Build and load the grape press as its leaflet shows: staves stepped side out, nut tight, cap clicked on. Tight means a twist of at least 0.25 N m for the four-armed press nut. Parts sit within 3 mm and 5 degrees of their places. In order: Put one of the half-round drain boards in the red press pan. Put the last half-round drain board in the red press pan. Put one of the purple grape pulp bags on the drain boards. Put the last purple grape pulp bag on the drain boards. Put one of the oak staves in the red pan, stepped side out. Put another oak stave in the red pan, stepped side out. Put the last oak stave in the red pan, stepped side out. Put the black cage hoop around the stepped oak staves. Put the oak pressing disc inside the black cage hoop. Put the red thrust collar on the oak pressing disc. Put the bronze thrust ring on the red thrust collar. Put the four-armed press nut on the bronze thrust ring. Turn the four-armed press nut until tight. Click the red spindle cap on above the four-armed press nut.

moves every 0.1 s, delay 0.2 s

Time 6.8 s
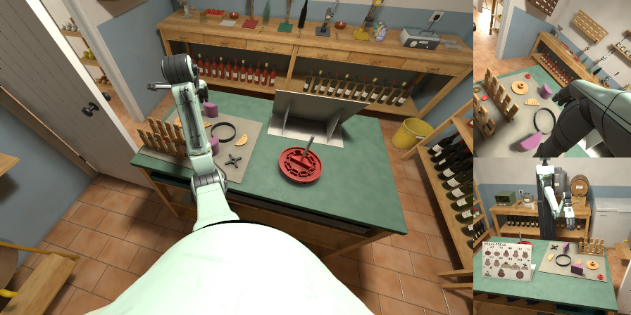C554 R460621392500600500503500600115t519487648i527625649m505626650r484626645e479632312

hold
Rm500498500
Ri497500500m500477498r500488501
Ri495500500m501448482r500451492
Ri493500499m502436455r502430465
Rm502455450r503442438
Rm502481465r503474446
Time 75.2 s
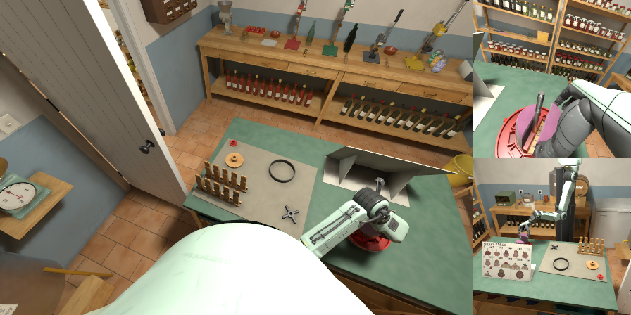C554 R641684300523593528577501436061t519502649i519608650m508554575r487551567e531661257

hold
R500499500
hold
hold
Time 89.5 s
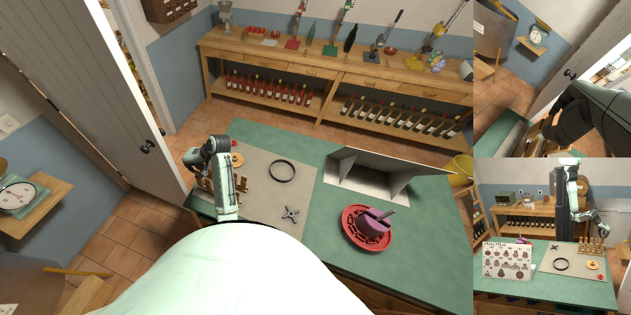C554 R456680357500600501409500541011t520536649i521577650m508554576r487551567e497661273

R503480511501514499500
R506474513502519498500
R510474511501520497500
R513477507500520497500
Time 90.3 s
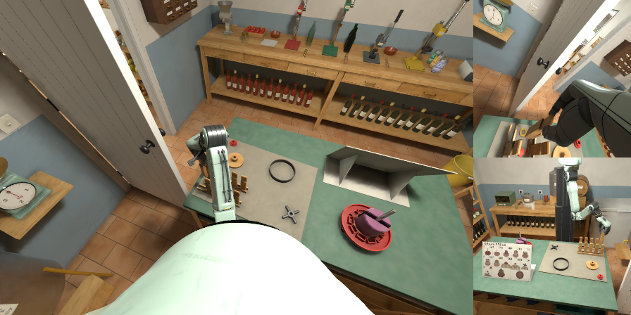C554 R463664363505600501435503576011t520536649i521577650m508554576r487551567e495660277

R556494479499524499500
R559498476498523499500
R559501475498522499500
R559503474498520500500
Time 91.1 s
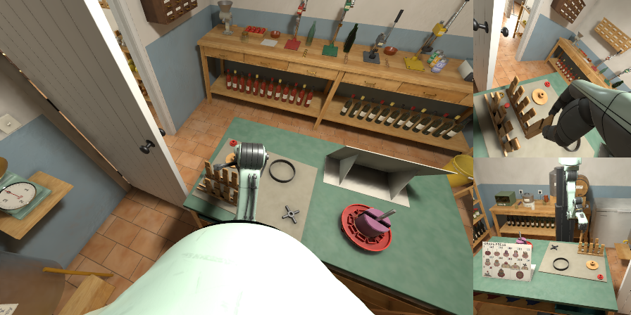C554 R509660346502600495498505600011t520536649i521577650m508554576r487551567e505664262

R561507479499519501500
R562507481499519501500
R563507484500519501500
R564507488500520500500
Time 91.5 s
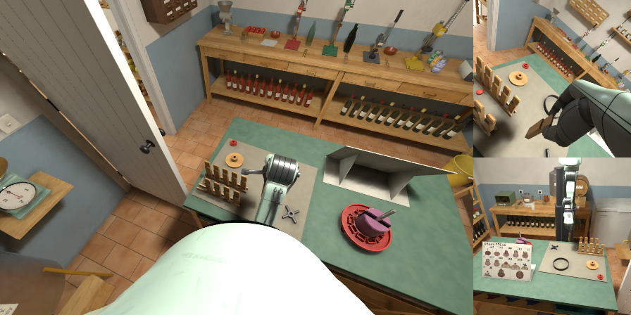C554 R535663336497600493527507596011t520536649i521577650m508554576r487551567e509665256

R564507493500521500500
R564506499501522501500
R564505505502524501500
R564504511502525500500
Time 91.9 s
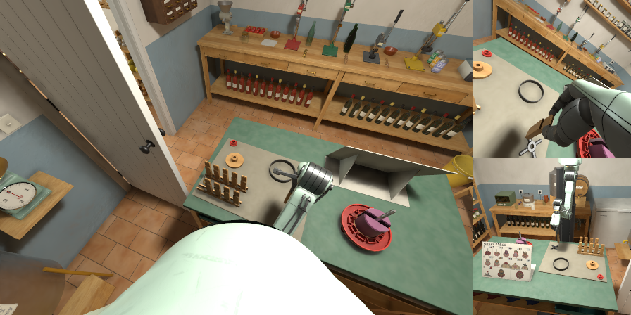C554 R563666331493600495555508583011t520536649i521577650m508554576r487551567e516665257

R563503514502526499500
R561502516502527498500
R558501514502527498500
R556500511502528497500
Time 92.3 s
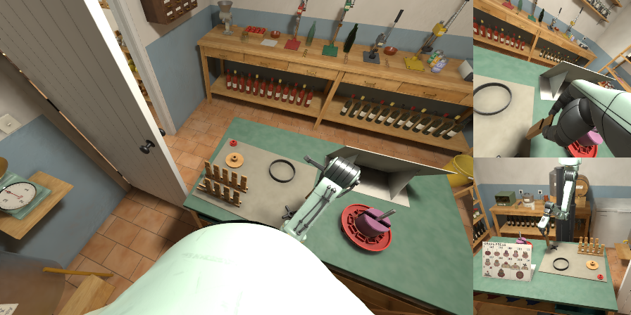C554 R591667335489599502582508557011t520536649i521577650m508554576r487551567e527661264

R553499505501528497500
R550499498499528497500
R548499491498529497500
R547499486498528497500
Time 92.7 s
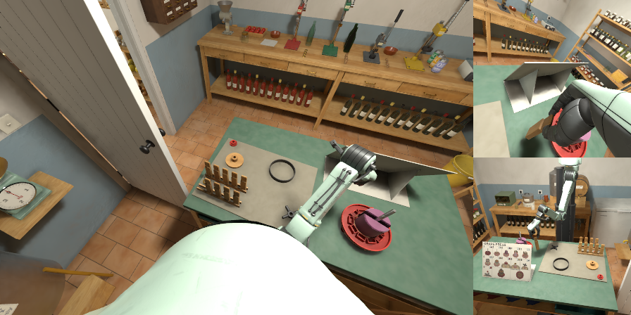C554 R616667340493599508598506519011t520536649i521577650m508554576r487551567e538654274

R545500481497528497500
R544501477496528498500
R543504473496527499500
R540506472496526499500
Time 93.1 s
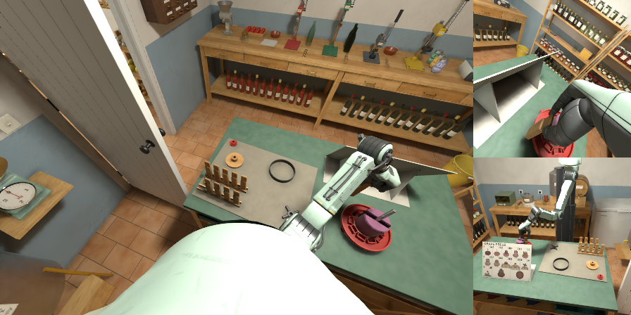C554 R637667334498600506597503475011t520536649i521577650m508554576r487551567e549645281

R533510474497522500500
R524514479498517500500
R512516487498509500500
R503514494499503499500t503512497
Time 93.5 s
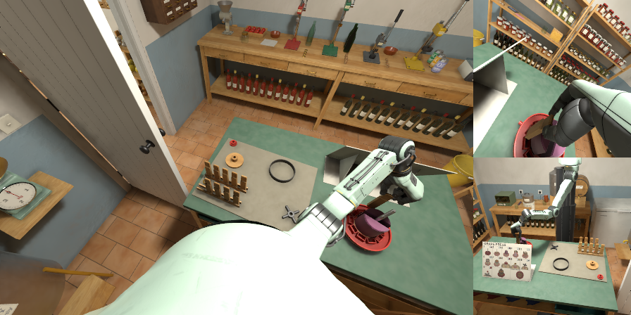C554 R654670322500600502581501441011t520536649i521577650m508554576r487551567e561634285

R499509498
hold
hold
hold
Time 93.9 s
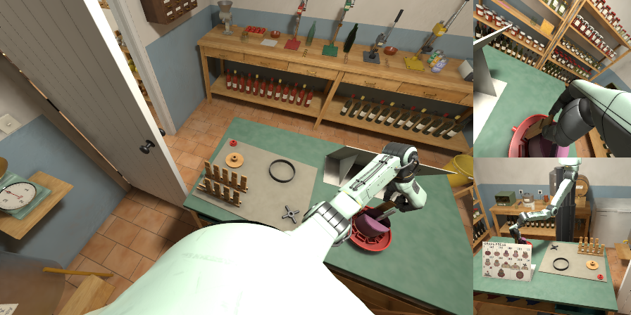C554 R657676318500600501575500434011t521536649i521577650m508554576r487551567e563633284

hold
hold
hold
hold
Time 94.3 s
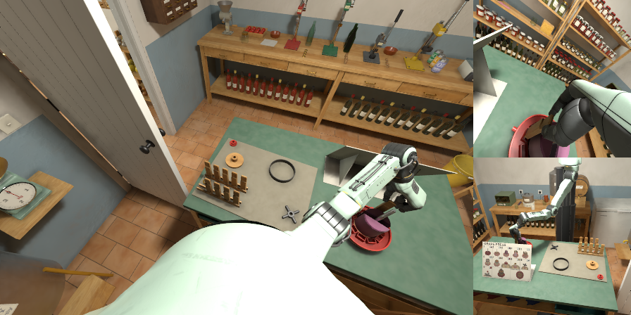C554 R657676318500600500575500434011t521535649i521577650m508554576r487551567e563633284

R500500500500499501500t500513497
R499501500
R499502499499499500500
R499503499499499500500
R499504500
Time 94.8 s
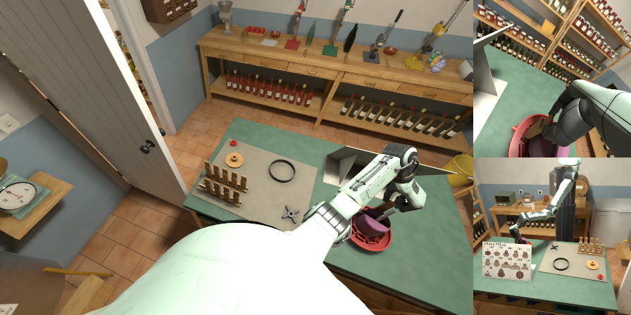C554 R657676318500600500576501435011t521536649i521577650m508554576r487551567e563633284

R500505500
R500505500
R500505500
R499505500
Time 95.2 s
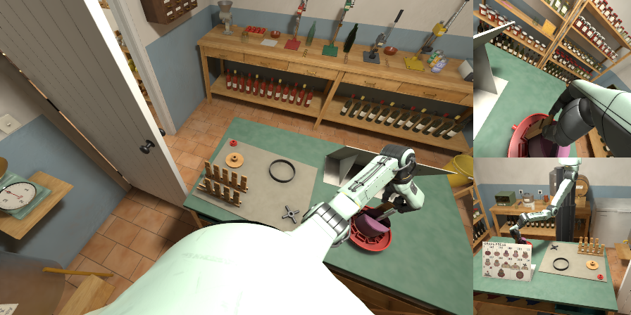C554 R657678318500600500576500435011t520536649i521577650m508554576r487551567e562633284

R499505500
R500505500
R500505500
R500505500
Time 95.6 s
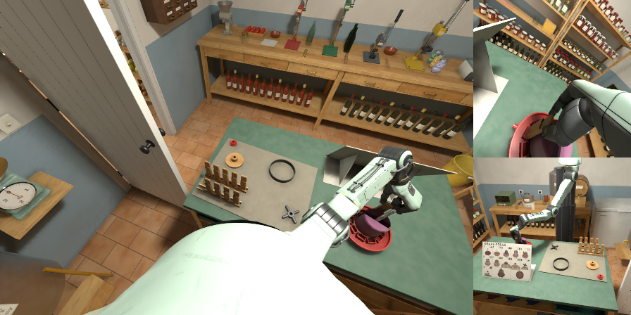C554 R657680318500600500576500435011t520536649i521577650m508554576r487551567e562634284

R500505500
R500505500
R500503500
hold
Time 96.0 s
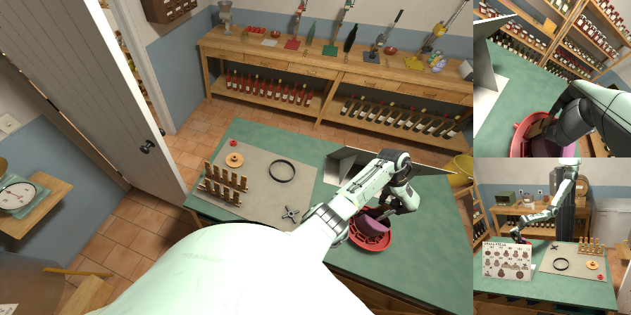C554 R657683318500600500576500435011t520536649i521577650m508554576r487551567e562634284

hold
R499501500t501509498i501491498
Rt500503499i500497499
Rt500499500i500501500
R500501500
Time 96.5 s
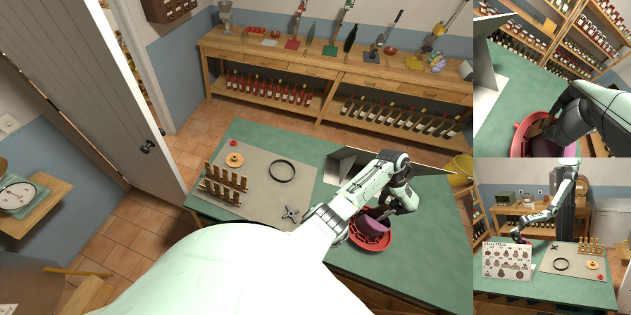C554 R657683318500600500576500435011t520536649i521578650m508554576r487551567e562634284

Rt500499500
Rt500499500i500501500
Rt500497500i500503500
Rt500494500i499506500m500499504r500499503
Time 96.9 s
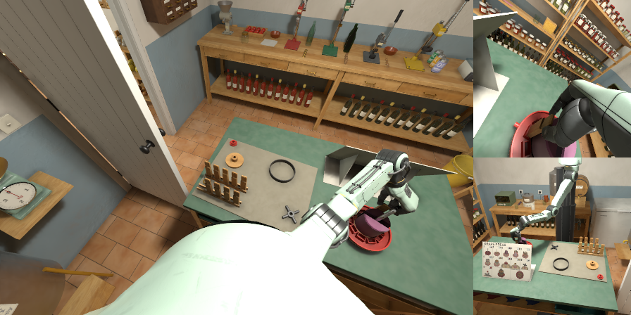C554 R657684318500600500576500435014t520534649i521579650m508554576r487551567e562634284

Rt500495500i499504500m500499508r500499506
Rm500498509r500499507
R500498500i500499500m500500507r500499507
R500491500i500499500m500500503r500499506
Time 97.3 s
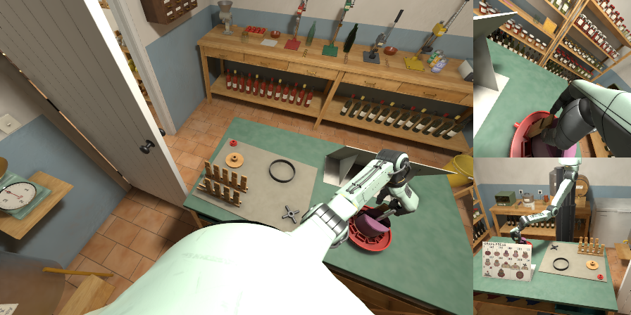C554 R657684318500600500576500435021t520528649i520584650m508552582r487550572e562634284

R499482500500499500500m500500503r500499504
R496477501500497500500m499500503
R490475503500495500500r500499501
R479479506500490500500
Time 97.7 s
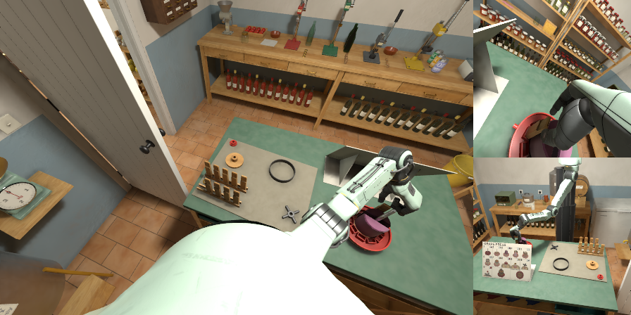C554 R656678318500600500577500436021t520528649i520584650m508552588r487549579e562634284

R469485509500484501500
R461491512499479501500
R455495514499476500500
R451498515500474500500
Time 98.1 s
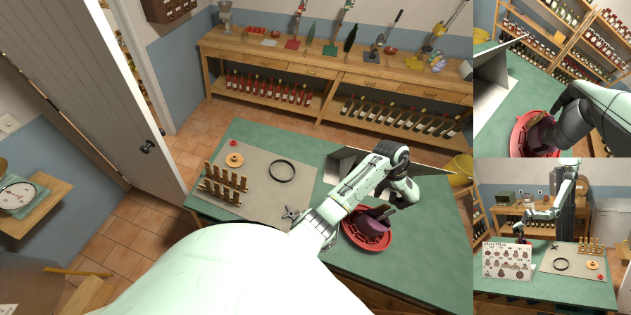C554 R646670321500600500588500452021t520528649i520584650m508552589r487548579e556640282

R448500516500472501500
R446502516499472501500
R446503516500472501500
R446503517500472501500
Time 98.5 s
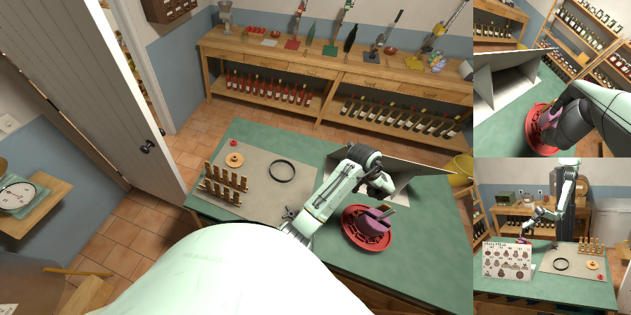C554 R624669328501600499600499491021t520528649i520584650m508552589r487548579e541652276

R445503518500471501500
R444503518500471501500
R443503517500472501500
R442504517501472502500
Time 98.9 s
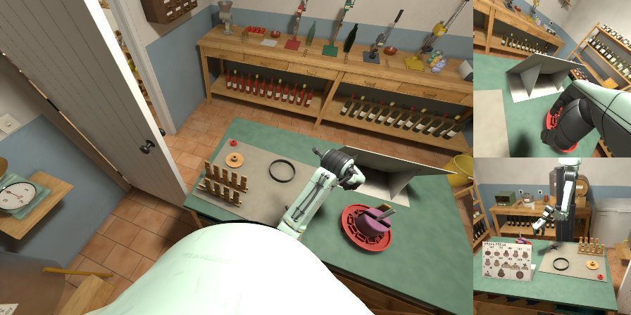C554 R600670335502600499594499533021t520528649i520584650m508552589r487548579e527659268

R442504517501471502500
R443503517500471502500
R443503518500471501500
R442503518501471501500
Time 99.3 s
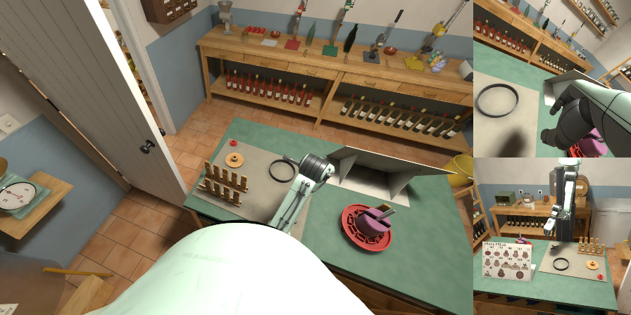C554 R575671343502600499572499570021t520528649i520584650m508552589r487548579e517663261

R442504517500472502500
R443503517500472502500
R444504518500471502500
R444504518500471502500
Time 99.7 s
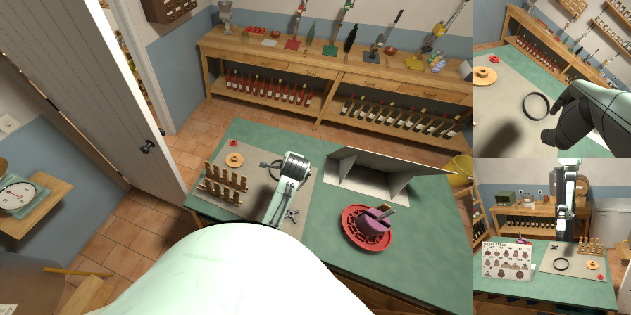C554 R550672350502600499536500593021t520528649i520584650m508552589r487548579e512665258

R444504518500471502500
R444503517500471502500
R443503517500472501500
R443503518501472501500
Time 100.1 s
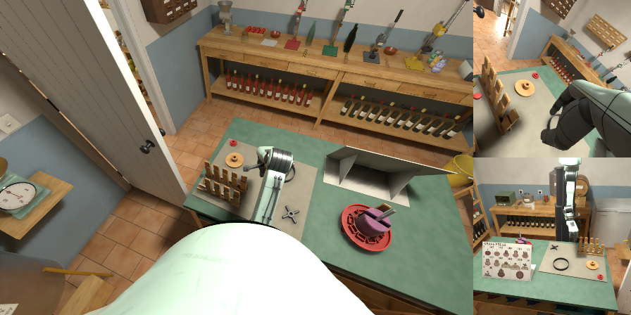C554 R526673358501600500493501600021t520528649i520584650m508552589r487548579e509665260

R443503518500471502500
R444502518500471502500
R444502518500472502500
R443503517500472501500
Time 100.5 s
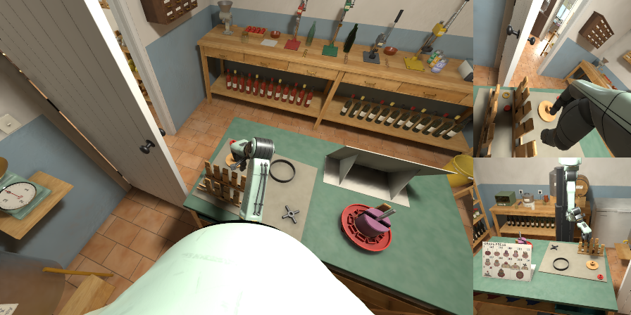C554 R501674365501600500452501587021t520528649i520584650m508552589r487548579e507663268

R443503517500472501500
R448504516500474502500
R456505514500478502500
R469507510500485501500
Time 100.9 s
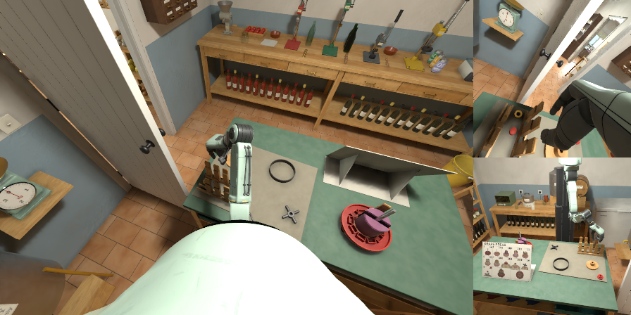C554 R476675373501600500420501560021t520528649i520584650m508552589r487548579e503658281

R483510505500492501500
R493510501
R498505500501499501500
R500501500
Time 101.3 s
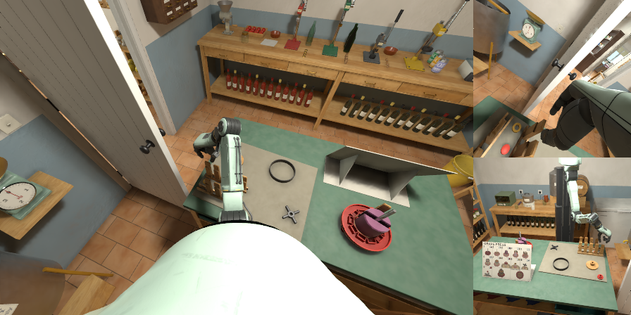C554 R465679376501600499410501543021t520528649i520584650m508552589r487548579e499654288

hold
hold
hold
hold
hold
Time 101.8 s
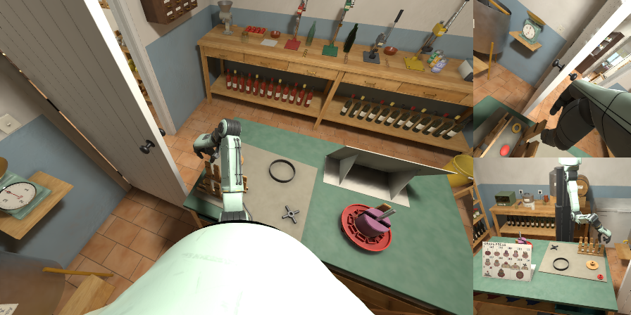C554 R465680376500600500409500542021t520528649i520584650m508552589r487548579e499654288

R500505500
R499511501499501500500
R499515501
R500515500
R500513500
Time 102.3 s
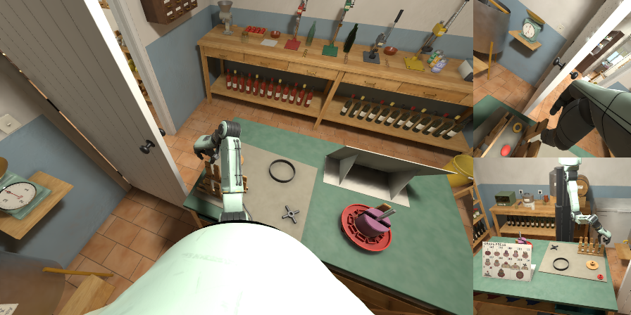C554 R464683376500600499410500543021t520528649i520584650m508552589r487548579e499655288

R500510500
R500506500
hold
hold
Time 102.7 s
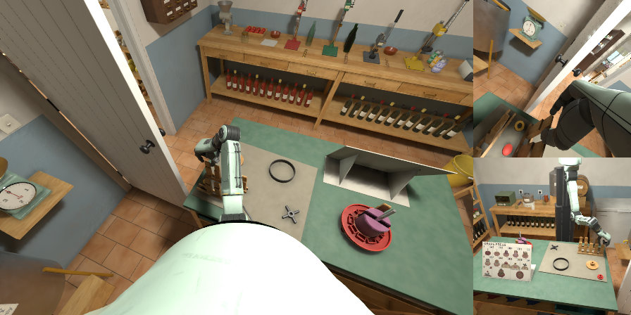C554 R464688376500600499410500543021t520528649i520584650m508552589r487548579e499655286

hold
Rt499504500i500496500
Rt499506500i500494500
Rt500506500
Rt500505500i500494500
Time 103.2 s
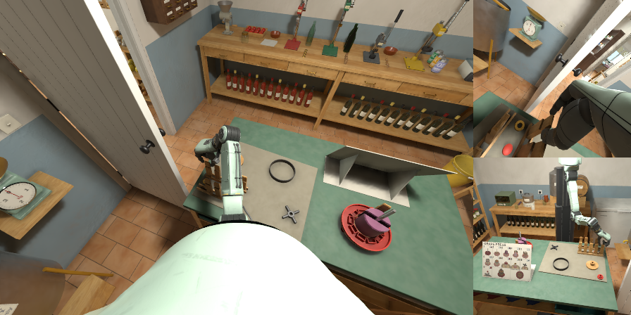C554 R464688376500600499410500543018t519530649i520582650m508552589r487548579e499656286

Rt500505500i501494500
Rt500503499i500496499
Rt501508498i501492498m500501498r500501498
Rt502512496i502488496m501500496r500500496
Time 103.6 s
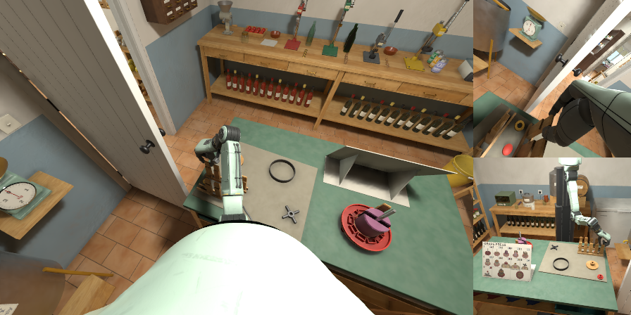C554 R464688376500600499410500543012t519534649i521578651m508552589r487548579e499656286

Rt501513496
Rt501514496i502486496m500500496r500500497
Rm500500496r500500497
Rm500500496r500500497
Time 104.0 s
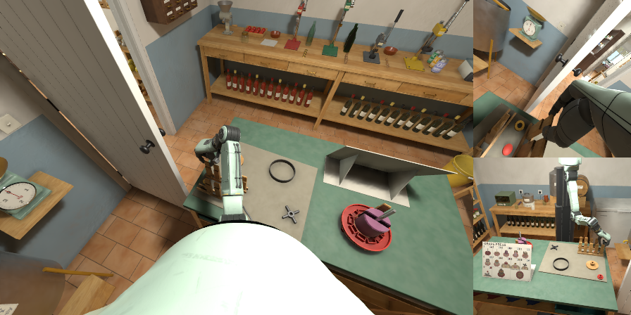C554 R464688376500600499410500543011t519535648i521577650m508552586r487548576e499656286

Rm500500496r500501497
R500495500m500500496r500501497
R500486500
R500481500m500500497r500501497
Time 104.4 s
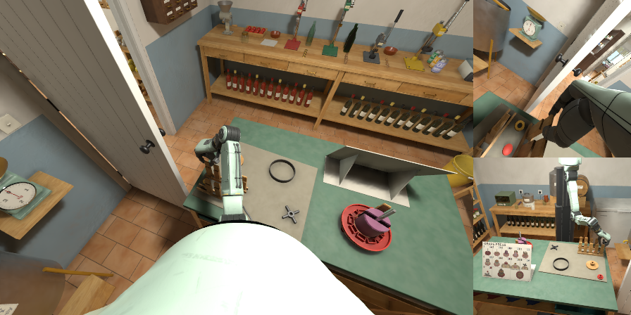C554 R464688376500600499410500543011t519535648i521577650m508552580r487549572e499656286

R500481500
R500486500m500501498r500501498
R500493500
Rm500501499r500501499
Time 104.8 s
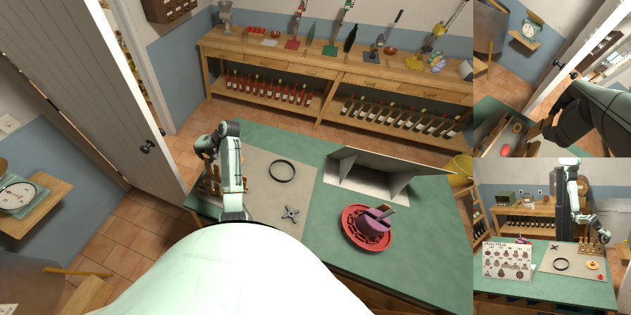C554 R464681376500600500410500543011t519535648i521577650m508553577r487550569e499655288

hold
hold
R503497503501504501500
R508494508502509501500
R514491512503515501500
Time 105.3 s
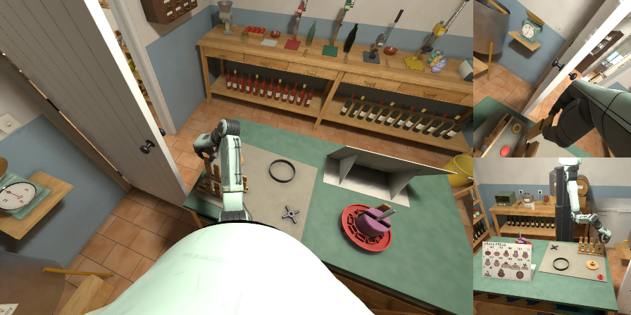C554 R465680376500600500410500544011t519535648i521577650m508554576r487551567e499654288

R518488516504521502500
R522486517504525502500
R526484516505527501500
R530484513505528501500
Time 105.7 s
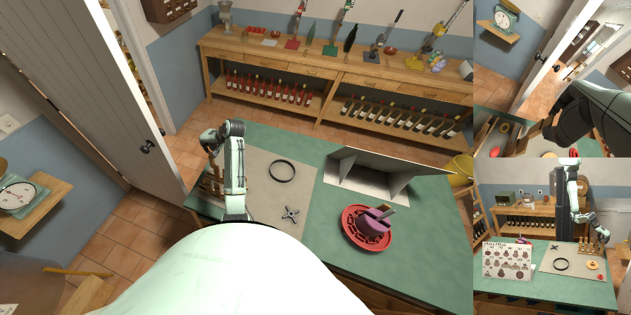C554 R471675383497600504425495566011t519535648i521577650m508554576r487551567e500655286

R533485509505529500500
R537485504504529500500
R541486499503529499500
R547487492502529499500
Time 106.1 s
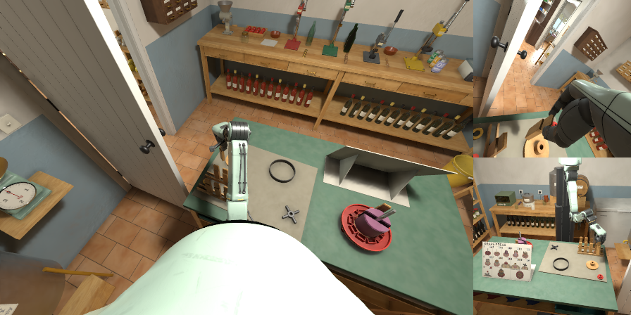C554 R485668388499599512459489591011t519535648i521577650m508554576r487551567e502657282

R551487486501529499500
R555488481500528499500
R558489477500527500500
R558491474499526500500
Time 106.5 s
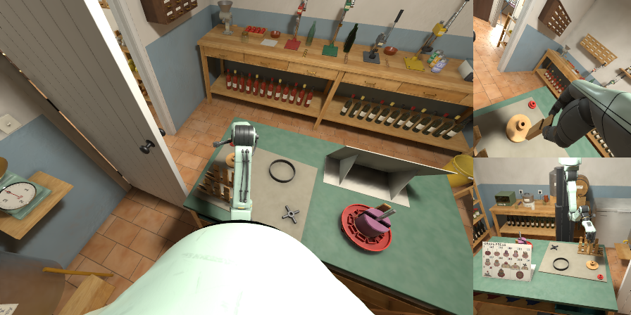C554 R506662384505599514502486599011t519535648i521577650m508554576r487551567e503660277

R558491472499525500500
R558490471499524500500
R558491471499523500500
R558491471499521500500
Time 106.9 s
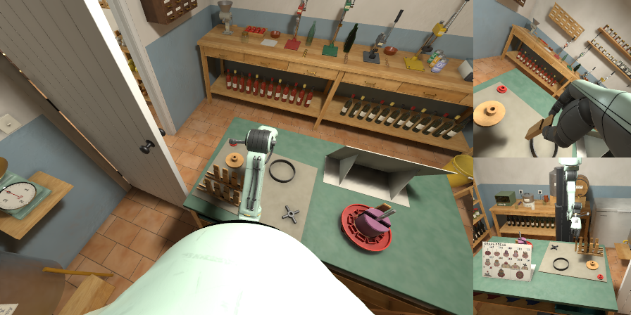C554 R532658373508599511539487591011t519535648i521577650m508554576r487551567e507661273

R558491470499520500500t502514497
R558491470499520499500
R557490470500520499500
R557489471500519499500
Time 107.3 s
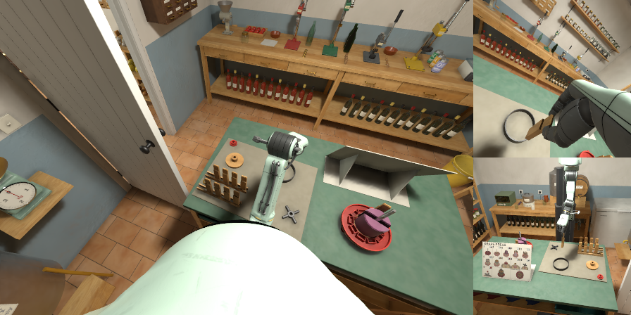C554 R557654360509599509566487574011t519535649i521577650m508554576r487551567e513661272

R558489471500518499500
R558489471500518499500
R558489472500518498500
R558489472500517498500
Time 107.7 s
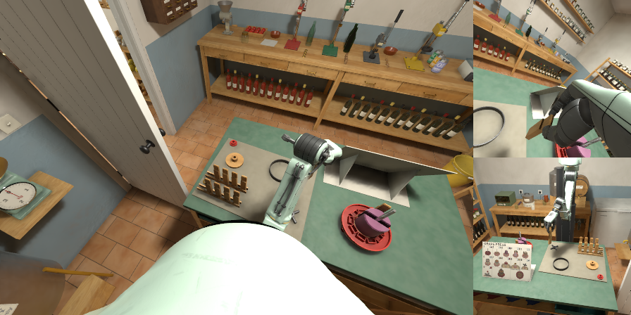C554 R583650347511599507584487552011t520535649i521577650m508554576r487551567e521659272

R558489472500517498500
R558489473500518497500
R558490474500519497500
R559491473500520498500
